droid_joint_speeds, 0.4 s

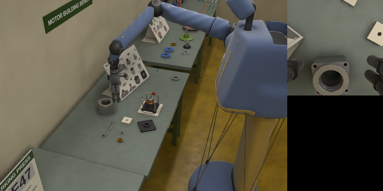R joints 105 16 -119 86 -65 16 56, 850 -34 137, -1 2 -100, -23 97 2, 119, tips 0 -72 177, 15 70 178, -15 70 178. Torso joints 750. Base. Camera 417 1676 1319, 11 -82 -56, -99 -14 0

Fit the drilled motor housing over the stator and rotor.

[-0.06, -0.22, -0.13, -0.49, 0.05, 0.20, -0.42, 0.21, 0.000, 0.000, 0.000, 0.000, 0.000, 0.000, 0.000, 0.000, 0.000, 0.002, 0.000, 0.000, 0.000]
